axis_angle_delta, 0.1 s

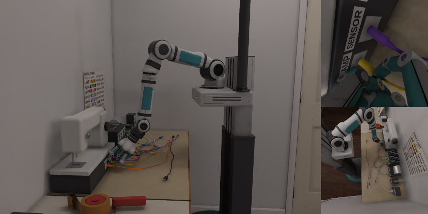R 610 213 35, 60 12 -79, -68 60 -43, 23, tips 0 24 114, 10 0 131, -16 -18 82, -5 10 132, -28 -13 147. Base. Camera 384 1657 561, -1 -99 -15, -100 1 0

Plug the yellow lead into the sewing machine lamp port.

position: 1.1 0.1 0.3; rotation: 0.09 -0.88 0.46 7.6; gripper: 0.9; thumb: 0.0 0.4 -0.7; index: -0.9 -0.1 -0.5; middle: 0.3 0.1 1.1; ring: 0.4 -0.8 -0.6; little: 0.1 0.5 -0.1
base: 0.0 0.0 0.0
